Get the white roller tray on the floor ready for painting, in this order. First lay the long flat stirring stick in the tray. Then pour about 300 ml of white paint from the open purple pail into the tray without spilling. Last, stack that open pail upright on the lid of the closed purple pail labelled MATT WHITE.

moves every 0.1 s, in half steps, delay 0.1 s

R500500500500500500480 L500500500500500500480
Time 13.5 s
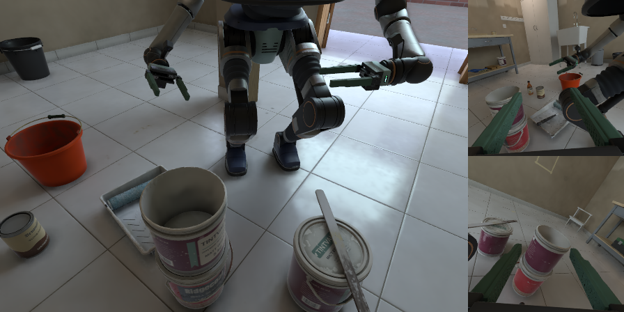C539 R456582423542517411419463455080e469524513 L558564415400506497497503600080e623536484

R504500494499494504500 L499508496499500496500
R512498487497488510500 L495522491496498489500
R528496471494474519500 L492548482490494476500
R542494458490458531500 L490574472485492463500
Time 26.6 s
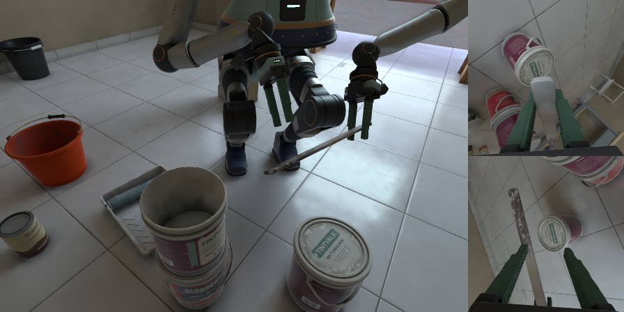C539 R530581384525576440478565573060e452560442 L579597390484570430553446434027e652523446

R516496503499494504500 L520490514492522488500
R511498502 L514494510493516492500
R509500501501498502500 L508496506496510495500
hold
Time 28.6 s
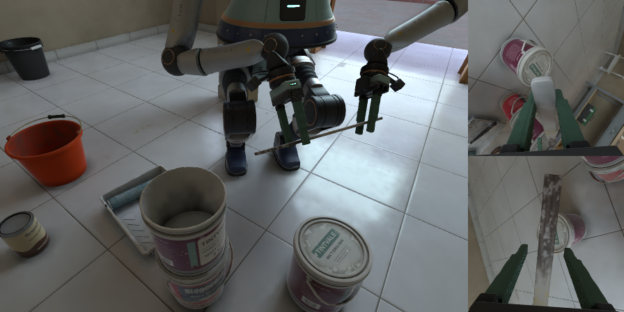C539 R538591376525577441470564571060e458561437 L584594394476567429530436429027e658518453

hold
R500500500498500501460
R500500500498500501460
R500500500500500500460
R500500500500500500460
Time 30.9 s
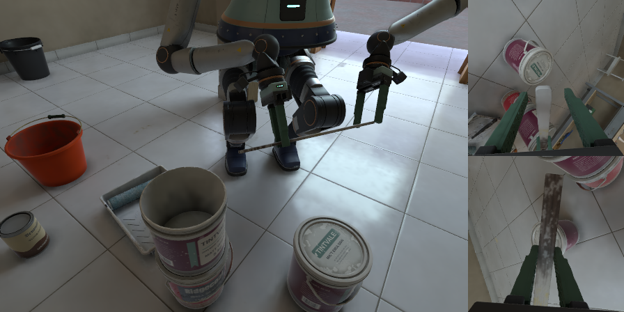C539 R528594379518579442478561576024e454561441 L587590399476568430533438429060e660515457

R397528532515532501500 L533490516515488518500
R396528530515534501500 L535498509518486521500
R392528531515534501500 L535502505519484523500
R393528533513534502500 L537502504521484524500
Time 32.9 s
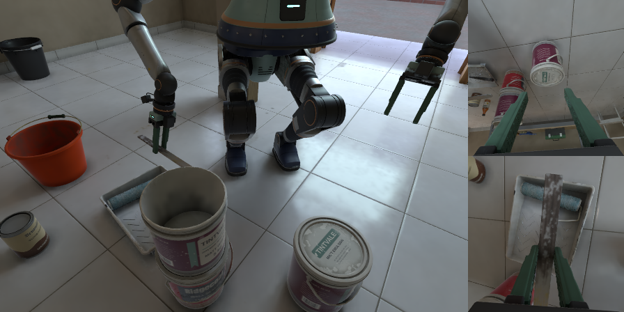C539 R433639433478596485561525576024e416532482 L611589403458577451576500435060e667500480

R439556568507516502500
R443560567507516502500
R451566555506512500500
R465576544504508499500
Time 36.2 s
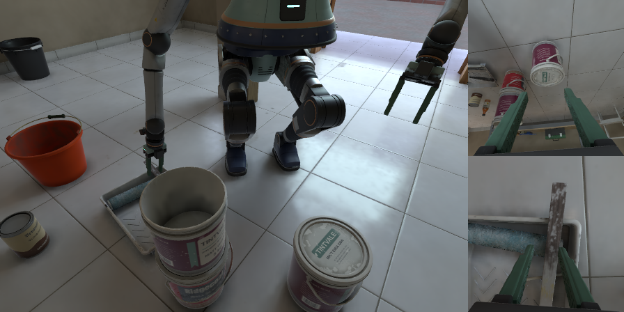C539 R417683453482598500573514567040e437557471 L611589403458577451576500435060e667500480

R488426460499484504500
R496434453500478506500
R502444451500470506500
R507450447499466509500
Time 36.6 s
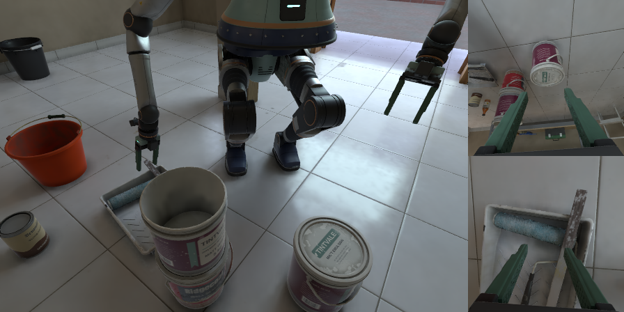C539 R414667444478597497563517576060e424544475 L611589403458577451576500435060e667500480

R506450445500464511500
R506452445499464509500
R507452442499464509500
R509454446501464510500
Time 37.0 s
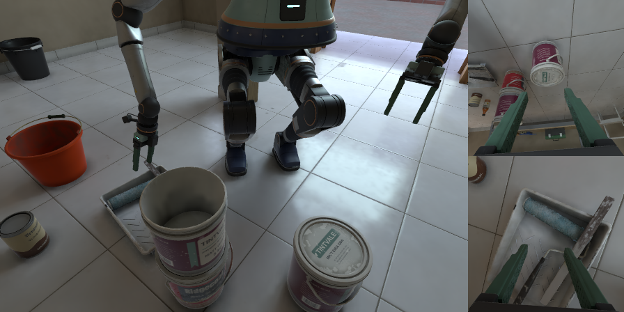C539 R416656432473596489538522590060e418537472 L611589403458577451576500435060e667500480

R507452447501464510500
R508452444499464509500
R508452444499464509500
R508452444500464511500
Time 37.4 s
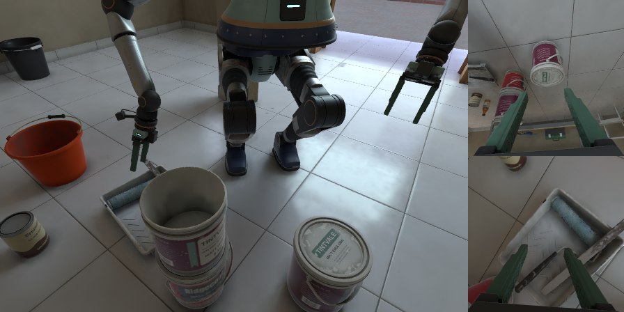C539 R417647421470594482514523596060e414532467 L611589403458577451576500435060e667500480

R508452444500464511500
R510452444499466509500
R508452444499466509500
R509450442500464511500
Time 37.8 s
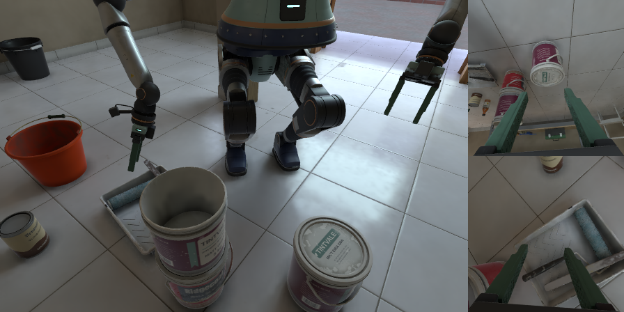C539 R420635407469591471482524595060e411526462 L611589403458577451576500435060e667500480

R510450444500464511500
R510450444500464511500
R511452445499464509500
R509452446499464509500
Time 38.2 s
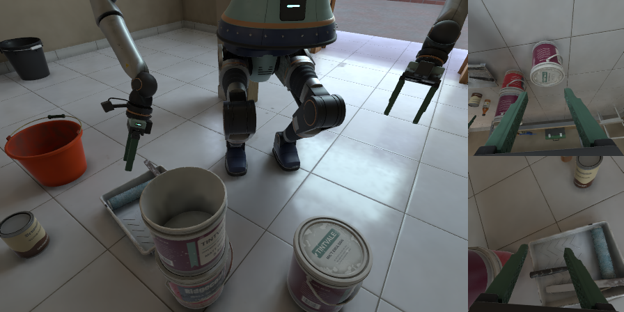C539 R421625396471588464458522588060e409520457 L611589403458577451576500435060e667500480

R509450442500464511500
R512450443500464511500
R513450445499464509500
R510450444499464509500
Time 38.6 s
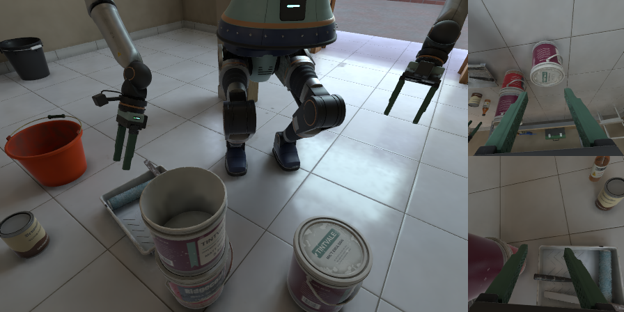C539 R424613383476586455431518570060e408514454 L611589403458577451576500435060e667500480

R513454445499464509500
R520458447499464509500
R530464445499464509500
R541476448500464511500
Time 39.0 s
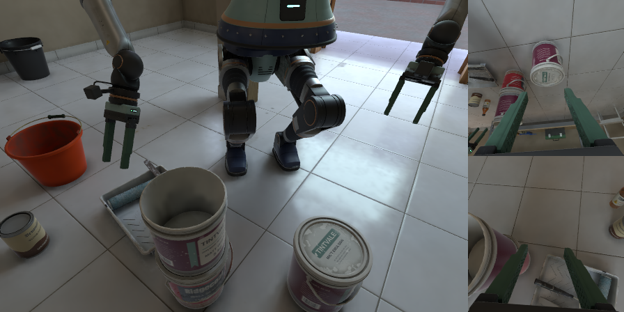C539 R428603370483584448414513549060e408511451 L611589403458577451576500435060e667500480

R552484448500464511500
R559490450499464509500
R561492449499464509500
R558494452499466509500
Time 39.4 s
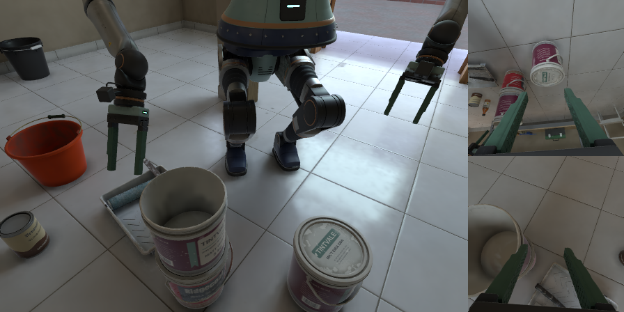C539 R439599359492583444403506524060e410517448 L611589403458577452576500435060e667500480

R551496459499470509500
R535496473498480507500
R524496483499488503500
R510498492500494500500
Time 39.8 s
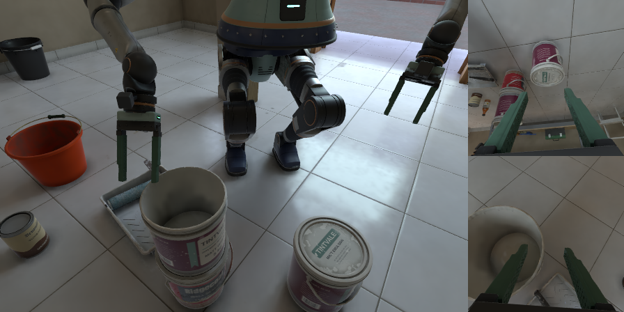C539 R449598351498582443400500505060e414524443 L611589403458577452576500435060e667500480

hold
hold
hold
R501508497
R500518494
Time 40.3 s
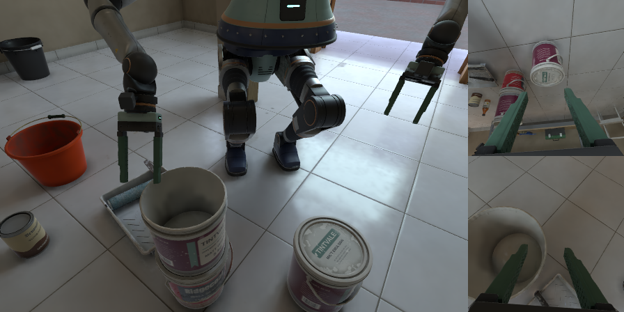C539 R450598351499582443400501503060e415524442 L611589403458577451576500435060e667500480

R501532491
R502542487
R503550484
R504554486
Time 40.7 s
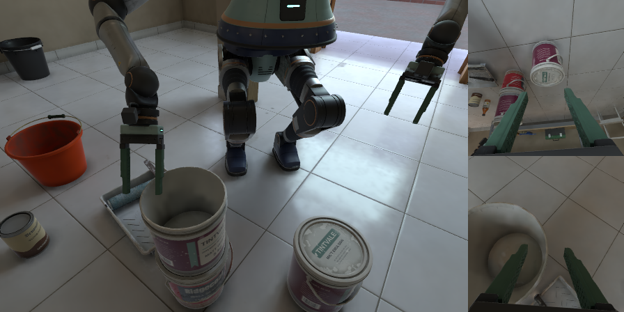C539 R450606348499582443400501503060e417529440 L611589403458577451576500435060e667500480

R502550489
R501544491
R500536494
R499528498
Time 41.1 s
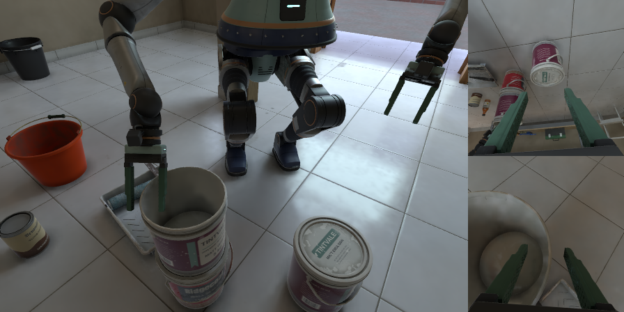C539 R451617346499582443400501503060e423535438 L611589403458577451576500435060e667500480

R499518498
R500512500
hold
hold
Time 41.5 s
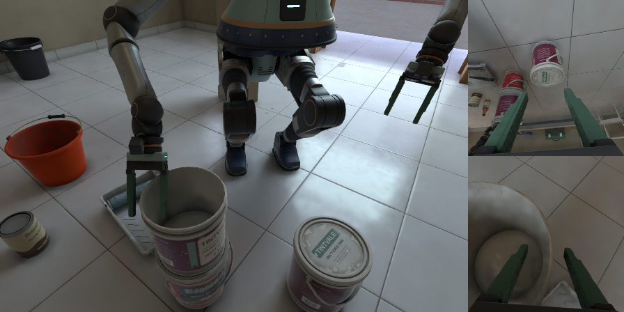C539 R451620345499582443400501503060e425538437 L611589403458577451576500435060e667500480

hold
R499500498500500500460
R499500498500500500460
R500500500500500500460
R501500502500500500460
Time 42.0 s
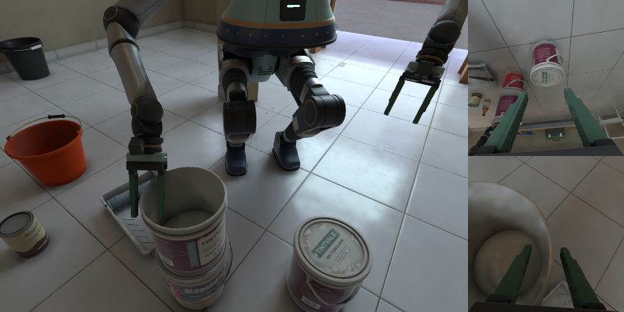C539 R451620345499582443400501503043e425538437 L611589403458577451576500435060e667500480

R500500500500500500461
hold
hold
hold
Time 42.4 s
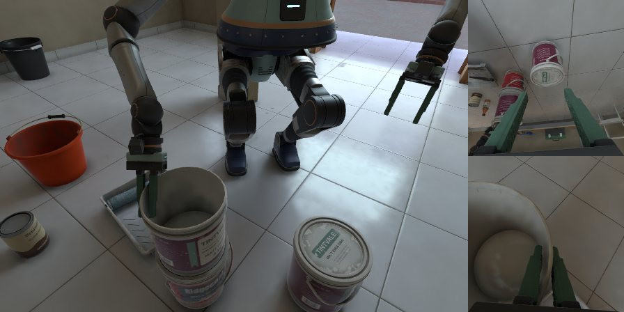C539 R450620345499582443400500503013e425538437 L611589403458577451576500435060e667500480

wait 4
R504498501499500498500
R505496502501504496500
R505494502502508489500
R505490502503512484500
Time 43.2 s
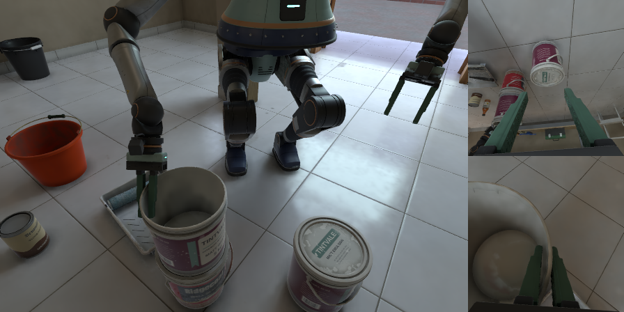C539 R450620345497582443400500505012e425538437 L611589403458577452576500435060e667500480

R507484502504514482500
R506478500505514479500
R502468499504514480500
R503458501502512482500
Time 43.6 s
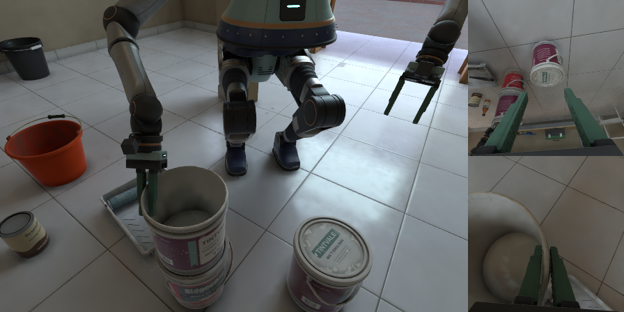C539 R451619346499584446401508515012e425538437 L611589403458577452576500435060e667500481

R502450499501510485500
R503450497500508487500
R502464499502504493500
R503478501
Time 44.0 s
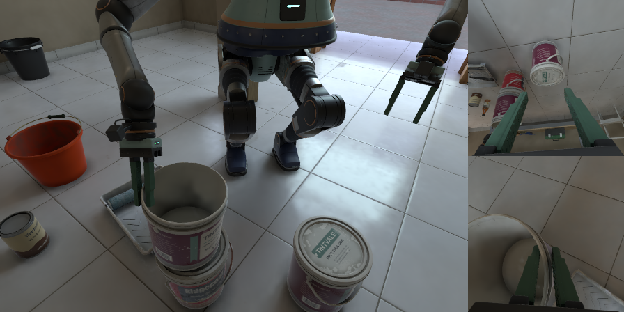C539 R451611346503585447404518523018e421533438 L611588403458577451576500435060e667500480

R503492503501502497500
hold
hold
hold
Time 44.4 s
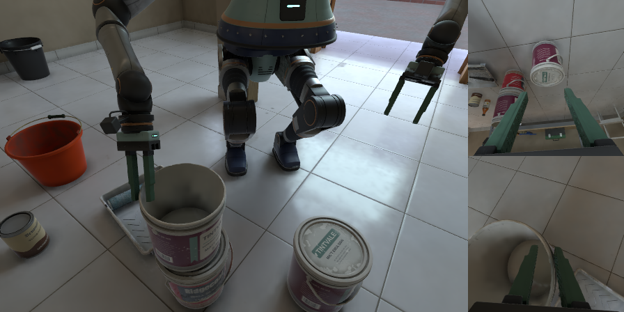C539 R451606345504585448405520525028e420531438 L611589403458577451576500435060e667500480

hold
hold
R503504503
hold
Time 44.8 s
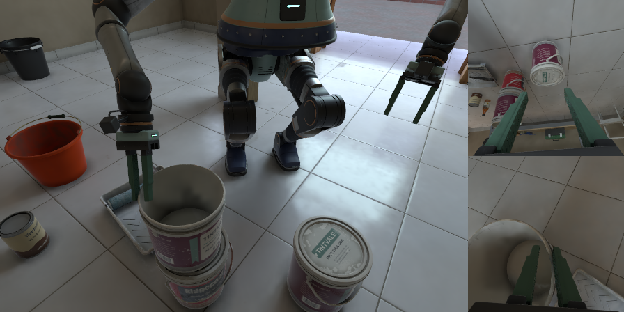C539 R451606345504585448405520525017e420531438 L611589403458577451576500435060e667500480

R503504503500498500540
R501494496497496503540
R496498501496494508540
R494500506496488512540
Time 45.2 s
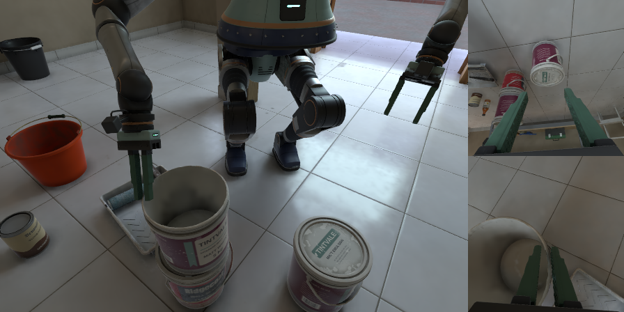C539 R451606346504585448405518523020e420531438 L611589403458577452576500435060e667500480

R492498507494484515500
R492498507493482517500
R492496507494482519500
R494496506495486517500
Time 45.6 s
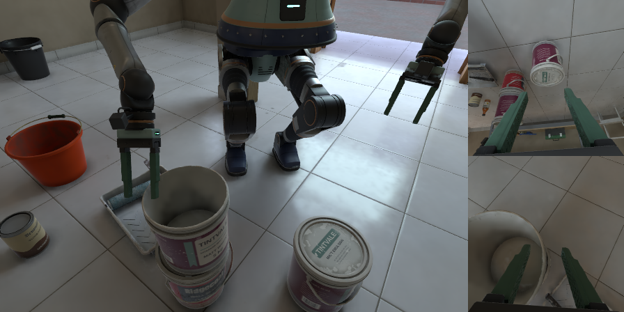C539 R450606347501583445401509512056e418530439 L611589403458577451576500435060e667500480

R496498506498490511500
R497500503499494504500
hold
hold
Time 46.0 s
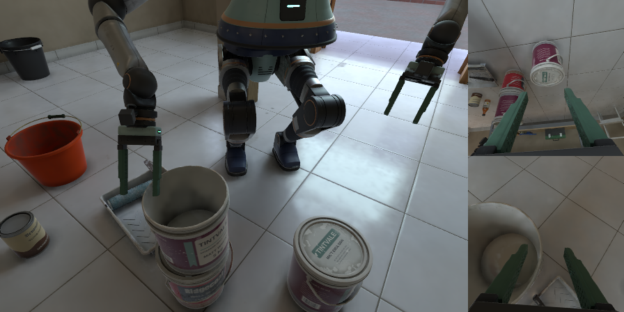C539 R449605348498582443400500503060e417528440 L611589403458577451576500435060e667500480

hold
R504508499
R508516497
R509528495
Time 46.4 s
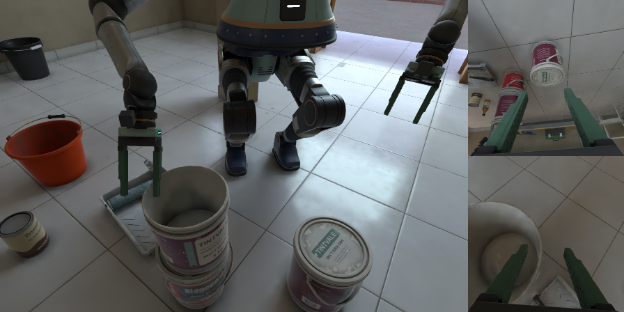C539 R449606348499582443400501503060e418529440 L611589403458577451576500435060e667500480

R509536495
R509542495
R507542495
R502536495
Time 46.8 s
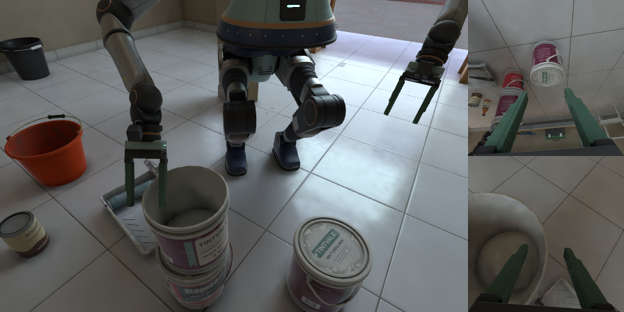C539 R451615347499582443400501503060e421534439 L611589403458577451576500435060e667500480

R501528496
R499520498
R500512500
hold
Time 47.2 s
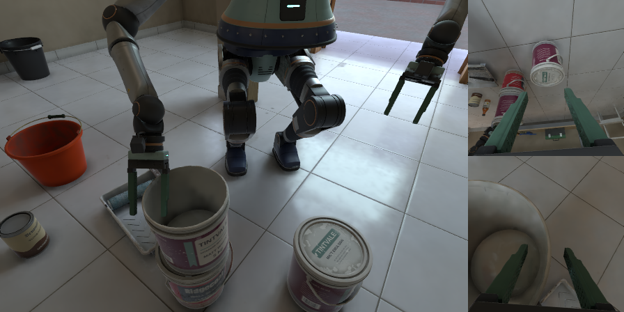C539 R451620346499582443400501503060e424537438 L611589403458577451576500435060e667500480

R500502500
R500500500500500500460
R500500500500500500460
R500500500500500500460
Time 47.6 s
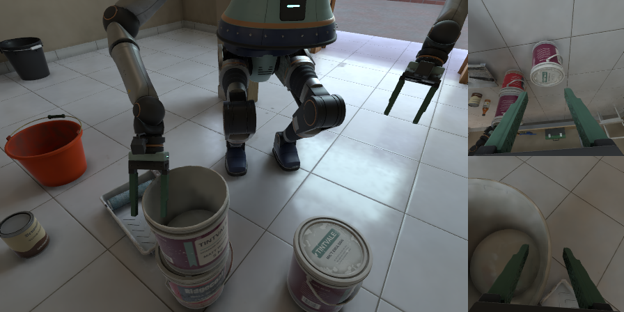C539 R451621346499582443400501503056e425538438 L611589403458577451576500435060e667500480

R500500500500500500460
R500500500500500500461
hold
hold
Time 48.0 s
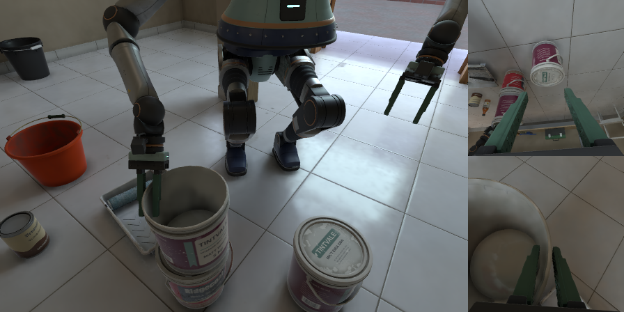C539 R452621346499582443400501503016e425538438 L611589403458577451576500435060e667500480

hold
hold
hold
R498498501499500498500
R498496501501502496500
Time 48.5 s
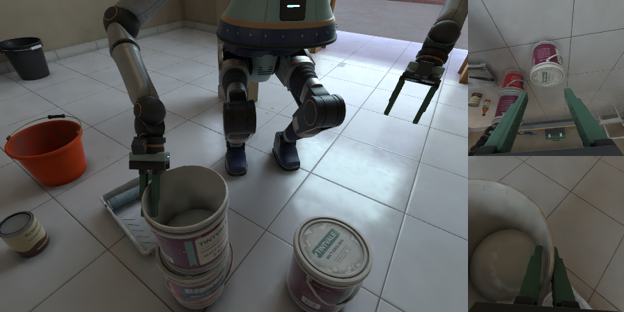C539 R452621346498582443400500504012e425538437 L611589403458577452576500435060e667500480

R499494503501508491500
R499490503504512486500
R503484501504514482500
R504478499505514479500
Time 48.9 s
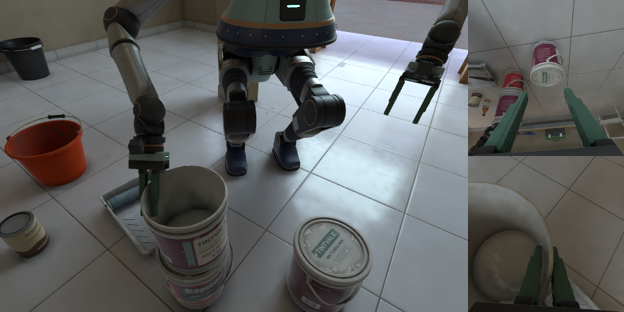C539 R451621347498583444401504510012e425538437 L610589403458577452576500435060e667500480

R504466499504514482500
R503454497500514483500
R503450497499512485500
R507448495499508485500e486484507
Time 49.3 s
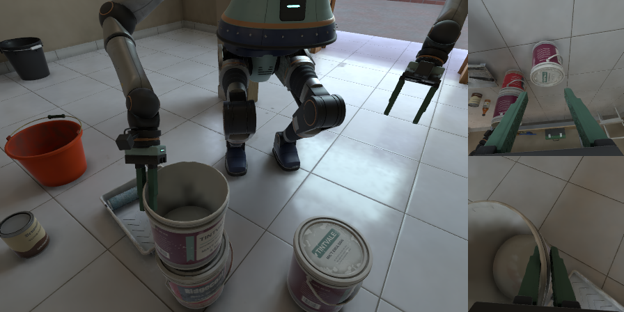C539 R451616347501586448403513520013e423535438 L610589403458577452576500435060e667500481

R504450499499504490500
R502464499499504492500
R504480499
hold
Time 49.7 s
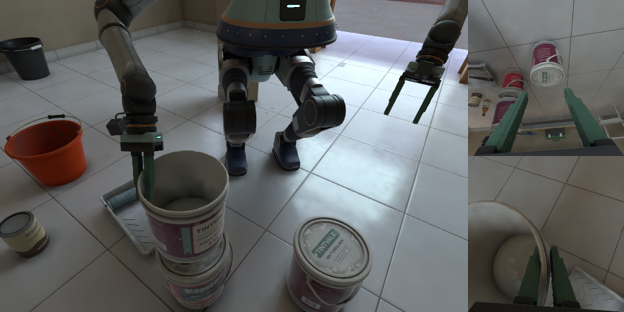C539 R451608347502586449405517525013e420532438 L611589403458577452576500435060e667500480

R503492501
R503492501499500492500
hold
R502494499499500492500
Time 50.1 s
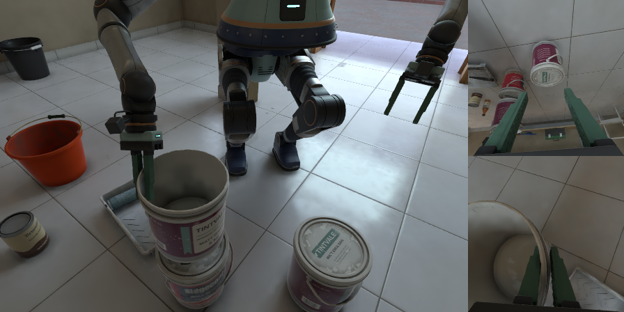C539 R451607347502586449405518525013e420532439 L611589403458577452576500435060e667500480

hold
hold
hold
R503492503499500492500
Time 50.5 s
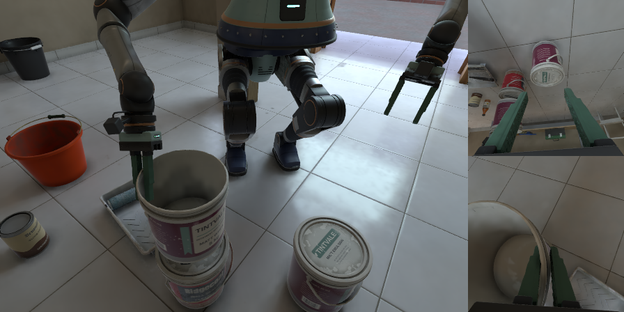C539 R451607347503586448405519525013e420532439 L611589403458577452576500435060e667500480

R498490505500500494500
R487488511499500498500
R470484523499498504500
R452478538501498510500
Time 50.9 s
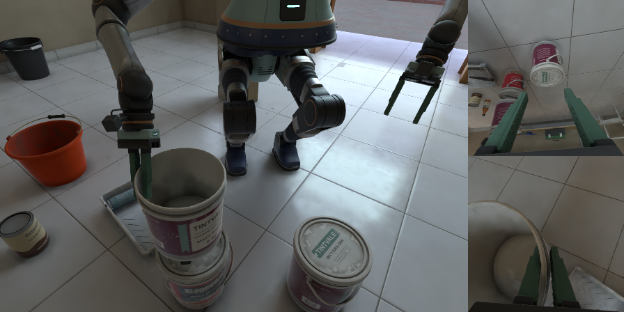C539 R449606348502585448405518525013e419531439 L610589403458577452576500435060e667500480

R437472550501498516500
R423470559501498521500
R416468563502498523500
R415466561502498525500
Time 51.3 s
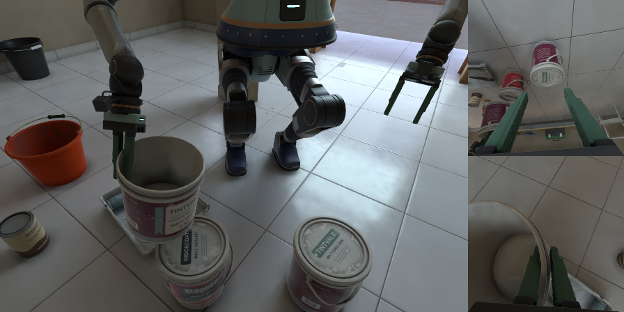C539 R436602358491585448403504524013e412521446 L610589403458577452576500435060e667500480

R417468561502498525500
R418472562503498522500
R416480563502496523500
R417494561502492525500
